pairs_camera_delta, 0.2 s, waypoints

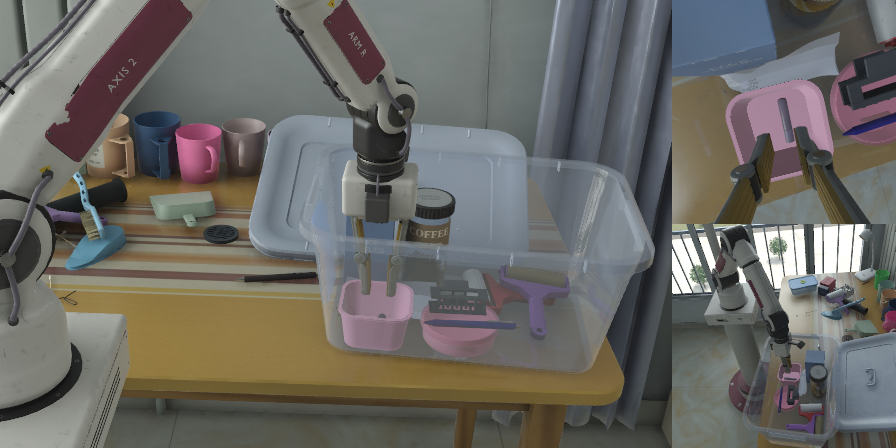R 61 82 1340, 1 86 51, 99 6 -12, 24. Camera 779, 4 -89 -46

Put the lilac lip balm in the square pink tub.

position x=+0 y=-60 z=-35 rotation rx=-0.2 ry=-0.1 rz=+0.2
